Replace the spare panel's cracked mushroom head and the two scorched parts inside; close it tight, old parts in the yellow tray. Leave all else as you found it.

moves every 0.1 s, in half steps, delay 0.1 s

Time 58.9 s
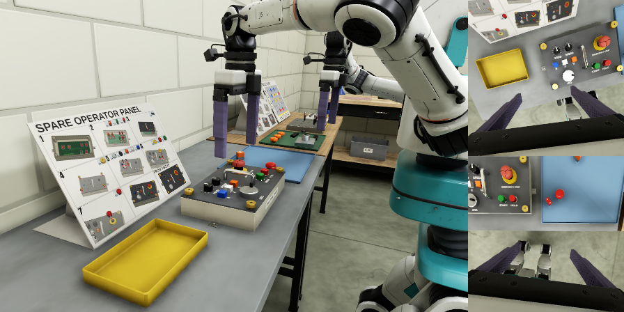C517 R578551498500600500551500586128e618517552 L504551419500600500551500586128e545483356

hold
R500494500 L500494500
R500482500e500482500 L500482500e500482500
R500470500e500468500 L500470500e500466500
R500468500e500466500 L500468500e498466500
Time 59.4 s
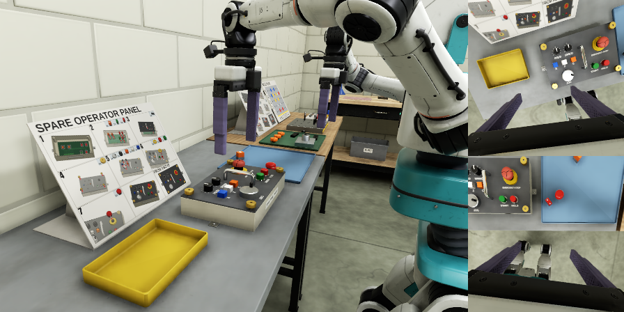C517 R578548498500600500551500586128e618516552 L504548419500600500551500586128e546482356

R500480500e500480500 L500480500e498480500
R500494500 L500494500
hold
hold
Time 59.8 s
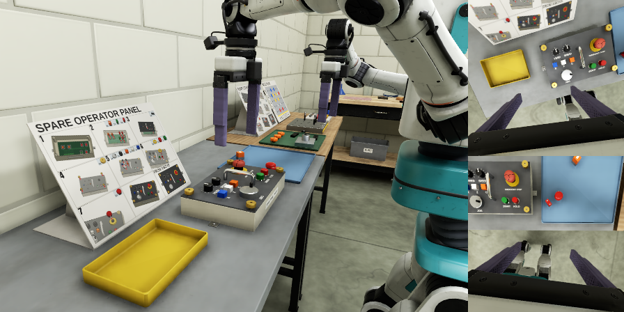C517 R578545498500600500551500586128e618511552 L504545419500600500551500586128e545477356

hold
hold
L500500500 B502500504
B509500515
B520501531
